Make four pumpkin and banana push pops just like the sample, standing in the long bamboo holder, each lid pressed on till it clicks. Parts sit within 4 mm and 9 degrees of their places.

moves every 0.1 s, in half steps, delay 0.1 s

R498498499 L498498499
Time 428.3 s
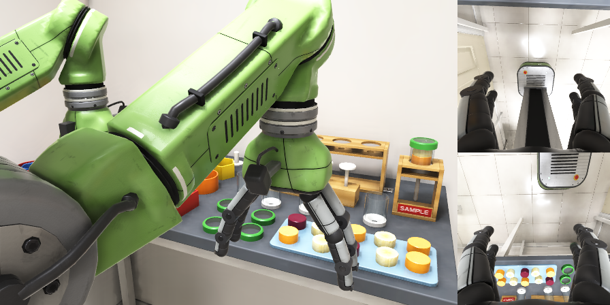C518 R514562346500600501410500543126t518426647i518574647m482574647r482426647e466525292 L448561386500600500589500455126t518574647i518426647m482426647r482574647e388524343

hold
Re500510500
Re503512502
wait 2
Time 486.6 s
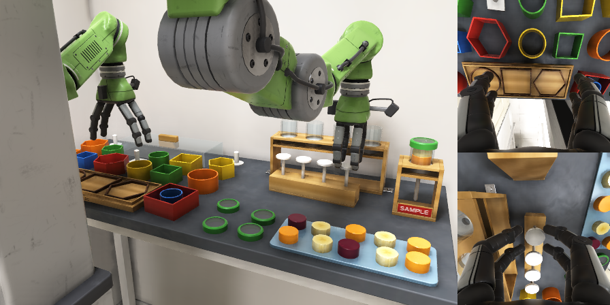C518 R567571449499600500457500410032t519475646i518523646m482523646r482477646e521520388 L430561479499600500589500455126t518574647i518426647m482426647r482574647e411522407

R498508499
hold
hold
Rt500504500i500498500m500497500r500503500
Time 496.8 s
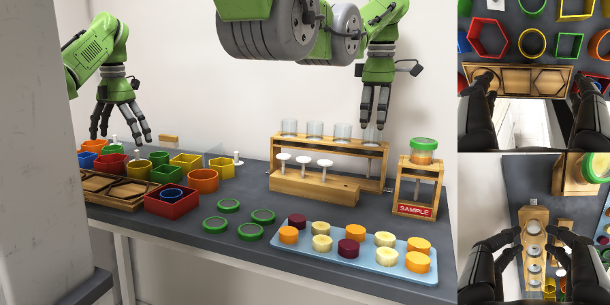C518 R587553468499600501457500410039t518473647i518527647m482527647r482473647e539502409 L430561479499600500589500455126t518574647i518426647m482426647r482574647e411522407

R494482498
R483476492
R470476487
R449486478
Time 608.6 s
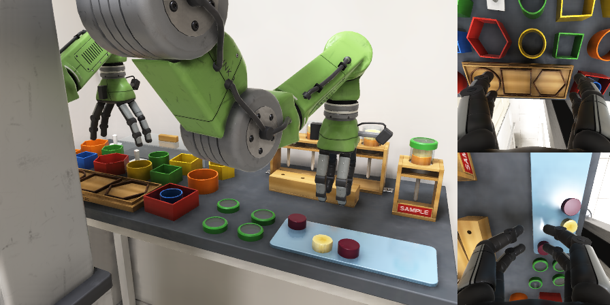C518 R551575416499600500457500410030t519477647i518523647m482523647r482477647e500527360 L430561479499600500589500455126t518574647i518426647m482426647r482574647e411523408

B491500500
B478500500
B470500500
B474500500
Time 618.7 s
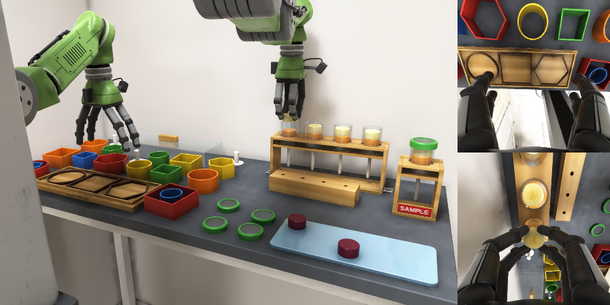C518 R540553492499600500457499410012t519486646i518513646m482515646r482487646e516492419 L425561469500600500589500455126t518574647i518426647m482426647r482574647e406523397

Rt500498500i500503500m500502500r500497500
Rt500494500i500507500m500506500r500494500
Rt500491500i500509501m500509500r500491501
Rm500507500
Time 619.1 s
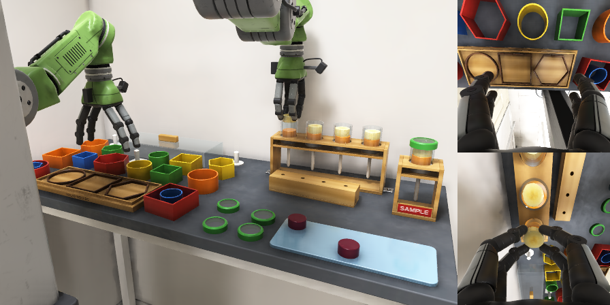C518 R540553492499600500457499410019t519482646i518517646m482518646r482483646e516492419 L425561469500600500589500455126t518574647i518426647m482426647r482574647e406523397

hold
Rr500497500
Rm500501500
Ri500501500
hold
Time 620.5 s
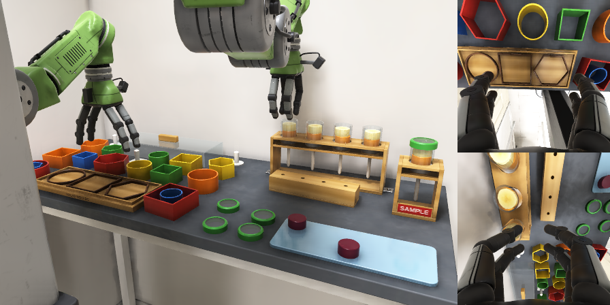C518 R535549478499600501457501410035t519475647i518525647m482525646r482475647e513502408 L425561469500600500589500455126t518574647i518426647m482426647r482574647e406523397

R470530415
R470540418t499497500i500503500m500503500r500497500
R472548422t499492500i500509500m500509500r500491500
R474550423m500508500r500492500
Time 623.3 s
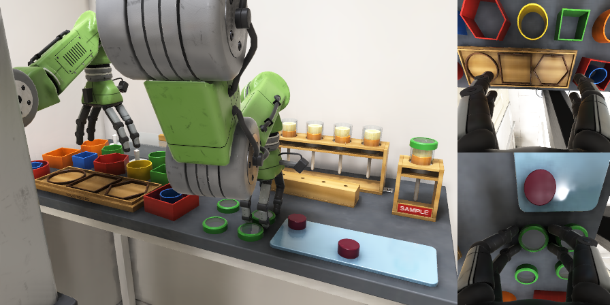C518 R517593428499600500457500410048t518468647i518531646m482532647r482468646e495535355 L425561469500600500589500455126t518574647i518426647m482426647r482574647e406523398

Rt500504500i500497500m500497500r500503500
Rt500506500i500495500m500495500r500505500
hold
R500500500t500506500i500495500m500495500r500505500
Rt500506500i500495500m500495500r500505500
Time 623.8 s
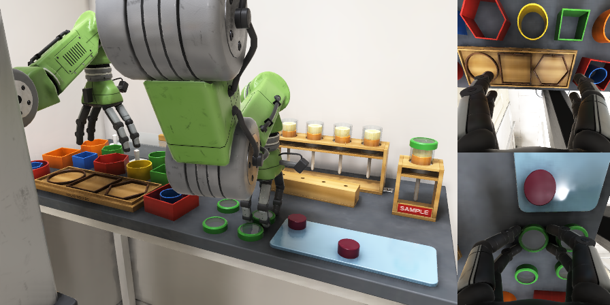C518 R517593428499600501457500410039t518473647i518528646m482529647r482472647e495535355 L425561469500600500589500455126t518574647i518426647m482426647r482574647e406523398

Rt500501500i500499500m500499500r500505500
Rt500504499i500495499m500495499r500504499
R500498497t500508497i500489497m500488497r500510497
R500492497t500513496i500482495m500482495r500516495
R500480497i500483495r500516495
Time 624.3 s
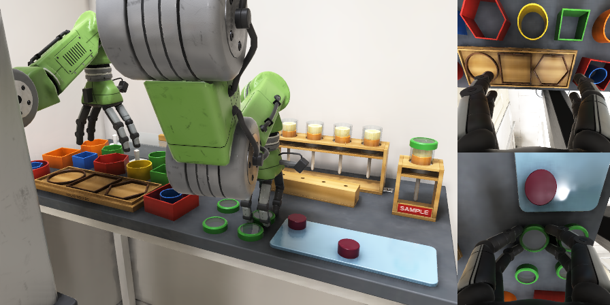C518 R517592428499600500457500410035t518475647i518526647m482527647r482474647e495535355 L425561469500600500589500455126t518574647i518426647m482426647r482574647e406523398

R498462499t500512496m500483495
R500448500r500516495
R508432503
R521422509
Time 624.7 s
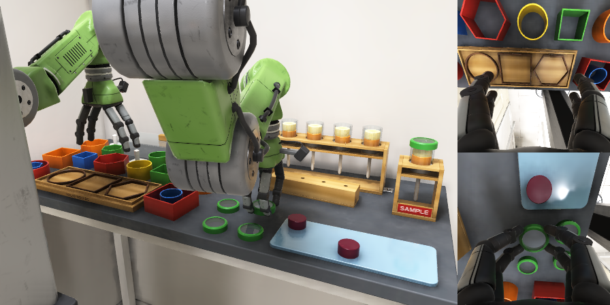C518 R517585428499600501457500410032t518477646i518525646m482526647r482475646e495533355 L425561469499600500589500455126t518574647i518426647m482426647r482574647e406523398

R544428519
R563438529
R573446537
R573452540
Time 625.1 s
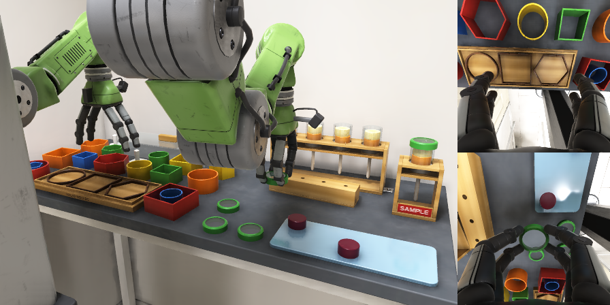C518 R526570432499600501457500410032t519477646i518525646m482526647r482475646e499527363 L425561469500600500589500455126t518574647i518426647m482426647r482574647e406523398

R574454538
R576450536
R575448534
R577450532
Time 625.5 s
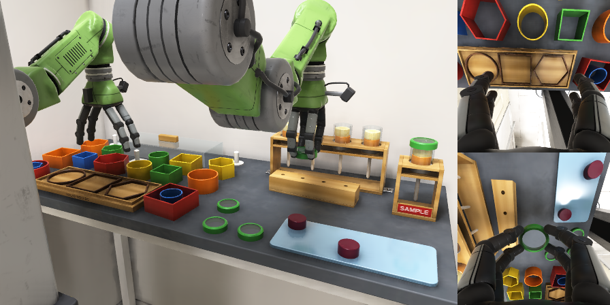C518 R543559442498600500457499410032t519477646i518525646m482526647r482475646e509519377 L425561469500600500589500455126t518574647i518426647m482426647r482574647e406523398

R577452535
R579454539
R581462543
R580472547
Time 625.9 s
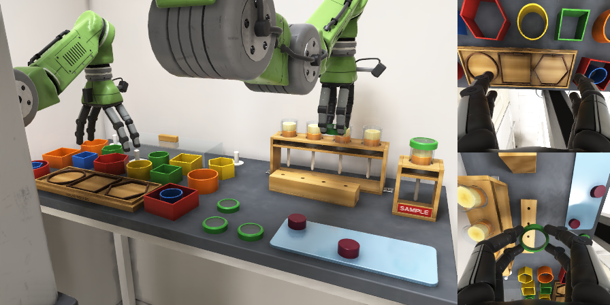C518 R560549450498600500457499410032t519477646i518525646m482526647r482475646e520508389 L425561469500600500589500455126t518574647i518426647m482426647r482574647e406523398

R577482551
R574490551
R565498546
R555506540
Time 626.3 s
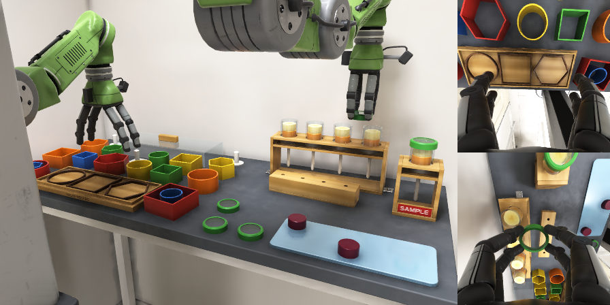C518 R578545461498600499457498410032t519477646i518524646m482526647r482475646e533497401 L425561469499600500589500455126t518574647i518426647m482426647r482574647e406523397

R535518527
R514526514
R502526504
R497520500
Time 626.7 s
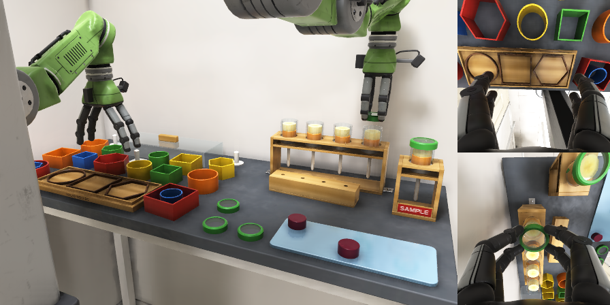C518 R587549468498600500457499410031t519477646i518524646m482526646r482475646e540490407 L425561469499600500589500455126t518574647i518426647m482426647r482574647e406523397

hold
hold
hold
Rt500510497m501483494r501516495
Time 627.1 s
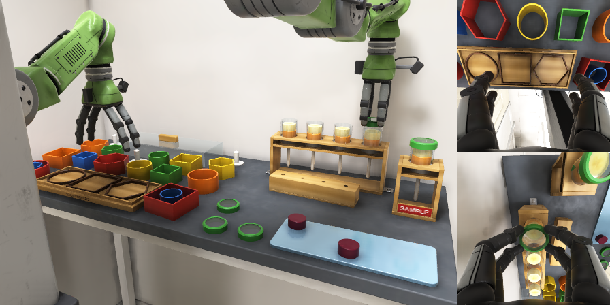C518 R587551468499600500457500410031t519477646i518524646m482526646r482475646e539491407 L425561469499600500589500455126t518574647i518426647m482426647r482574647e406523397

Rt500512496i501480493m501479493r501520494
R500502497t499520492i501470486m501468486r501530487
R498504499t499523490i501467484m501466484r501534484
R497506498m501466484r501535484
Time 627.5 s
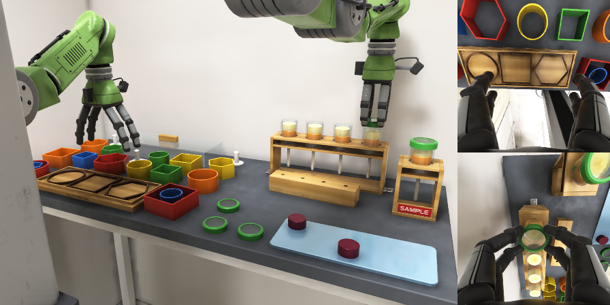C518 R587552468499600500457500410030t519477646i518523645m482525646r482475646e539491407 L425561469499600500589500455126t518574647i518426647m482426647r482574647e406523397

R497504498i501468485m501467485r501535484
R498504496i501468485m501467485r501534484
R498504496i501468486m501467485r501534485
R497506498
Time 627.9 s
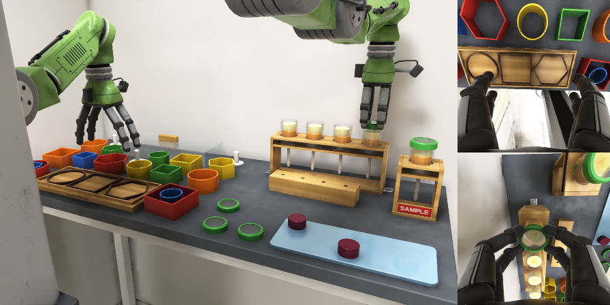C518 R587553468499600500457500410029t519478646i518523645m482524646r482475646e539491407 L425561469499600500589500455126t518574647i518426647m482426647r482574647e406523397

R497506498
R497504498
R498504499i501468486m501467485r501534485
R498506499i501468486m501466485r501534485
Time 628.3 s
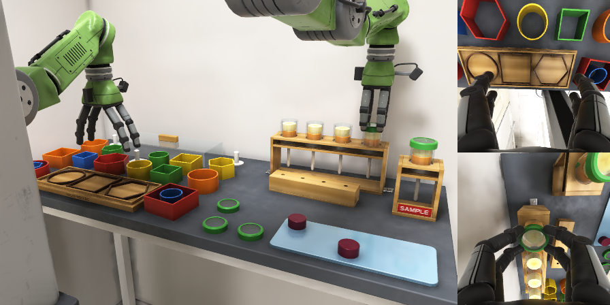C518 R587555468499600501457500410029t519478646i518523645m482525646r482475646e539492407 L425561469499600500589500455126t518574647i518426647m482426647r482574647e406523397

R498508496i501468485m501467485r501534484
Ri501468485m501466485r501534484
Ri501468485m501466485r501534484
R497506498t499522491i501468485m501466485r501534485
Ri501468485m501466485r501534485
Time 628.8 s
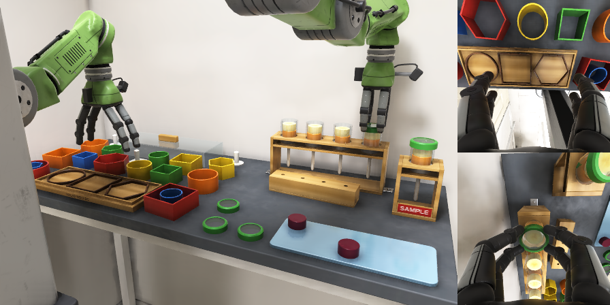C518 R587555468499600501457500410029t519478646i518523645m482525646r482476646e539492407 L425561469500600500589500455126t518574647i518426647m482426647r482574647e406523398

Ri501468485m501466485r501534485
R497508498i501468485m501466485r501534485
R497510498i502468485m502466485r502534485
R497514498i502468485m502466485r502534485
R497516498i502468485m502466485r502534485
Ri502468485m502466485r502534485
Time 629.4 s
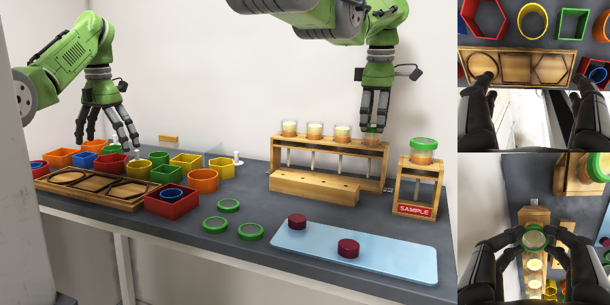C518 R587555468499600501457501410029t519478646i518523645m482525646r482476646e540492407 L425561469500600500589500455126t518574647i518426647m482426647r482574647e406523398

Ri502468485m502466485r502534485
Ri502468485m502466485r502534485
Ri502468485m502466485r502534485
R497514498i502468485m502466485r502534485
R497510498i502468485m502466485r502534485
R497504498i502468485m502466485r502534485
R497500498i502468485m502466485r502534485
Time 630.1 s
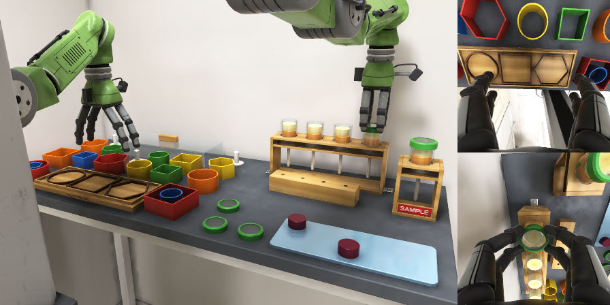C518 R587555468499600501457501410029t519478646i518523645m482525646r482476646e540491407 L425561469500600500589500455126t518574647i518426647m482426647r482574647e406523398

R497496498i502468485m502466485r502534485
R495494496i502468485m502466485r502534485
Ri502468485m502466485r502534484
Ri502468485m502466485r502534485
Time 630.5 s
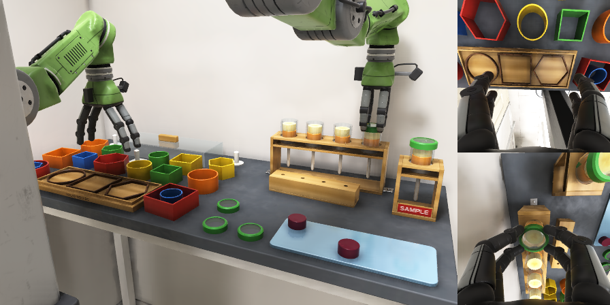C518 R587555468499600500457500410029t519478646i518523645m482525646r482475646e539492407 L425561469499600500589500455126t518574647i518426647m482426647r482574647e406523397

R497494498i502468485m502466485r502534485
Ri502468485m502466485r502534485
Ri502468485m502466485r502534485
Ri502468485m502466485r502534485
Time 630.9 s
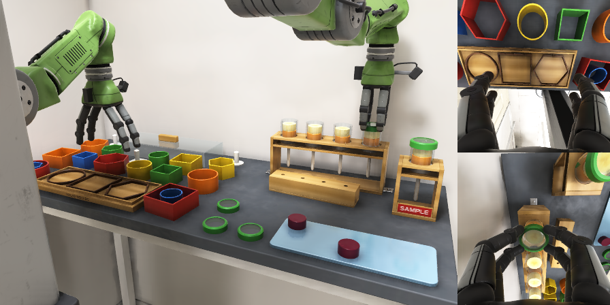C518 R587554468499600500457500410029t519478646i518523645m482525646r482475646e539492407 L425561469499600500589500455126t518574647i518426647m482426647r482574647e406523397

Ri502468485m502466485r502534485
R495496496i502468485m502466485r502534485
Ri503468485m503466485r503534485
Ri503468486m503466485r503534485
Ri503468486m503466485r503534485
Ri503468486m503466485r503534485
Ri503468485m503466484r503534484
Ri503468485m503466484r503534484
R498500496t498522491i503468485m503466484r503534484
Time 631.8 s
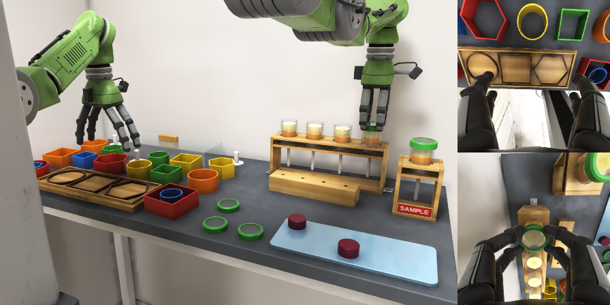C518 R586554468499600501457500410029t519478646i518523645m482524646r482475646e539492407 L425561469499600500589500455126t518574647i518426647m482426647r482574647e406523397

R498502496i503468486m503466485r503534485
R498504496i503468486m503466485r503534485
Ri503468486m503466485r503534485
Ri503468486m503466485r503534485
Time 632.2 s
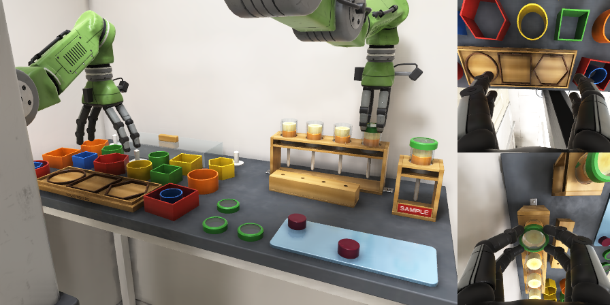C518 R587555468499600501457500410029t519478646i518523645m482525646r482476646e539492407 L425561469499600500589500455126t518574647i518426647m482426647r482574647e406523397

Ri503468485m503466484r503534484
R497500498i503468485m503466484r503534484
Ri503468486m503466485r503534485
Rt499511496i502483494m502482494r502518494
Rt500499500i500499500m500499500r500501500
Ri500501500m500501500r500499500
Rt500499500i500501500m500501500r500499500
Rt500499500i500501500m500501500r500499500
Rt500498500i500502500m500502500r500498500
Rt500491500i500508500m500507500r500493500
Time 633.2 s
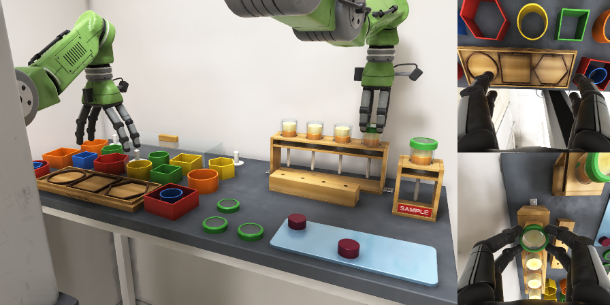C518 R587555468499600501457500410035t519475646i518526646m482528646r482473646e539492407 L425561469499600500589500455126t518574647i518426647m482426647r482574647e406523397

Rt500490500i500509500m500509500r500491500
Rm500506500r500494500
Rt500498501i500503501m500501501r500498501
Ri500500501
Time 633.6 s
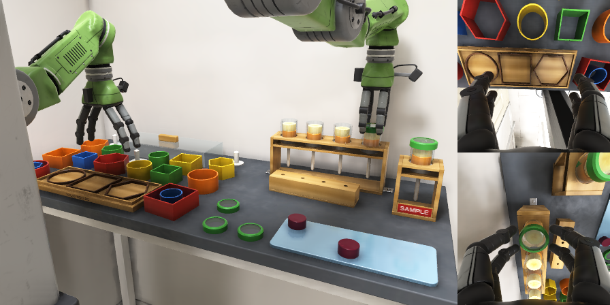C518 R586555468499600500457500410053t519465646i518534646m482535646r482465646e539492407 L425561469499600500589500455126t518574647i518426647m482426647r482574647e406523397

Rm500499500
Rr500501500
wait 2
R498488496
R497478495
R489466491
